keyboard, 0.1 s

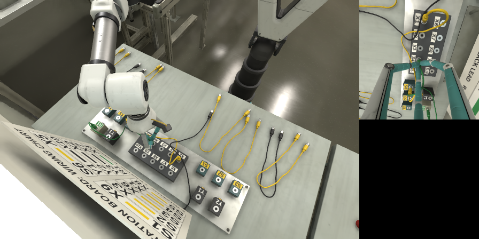R -116 599 226, -1 100 -1, -82 -1 -58, 1, tips 0 -5 198, 8 5 199, -7 1 199. Base. Camera 688, -2 89 46, 100 2 0

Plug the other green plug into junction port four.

> f1 s1 z13
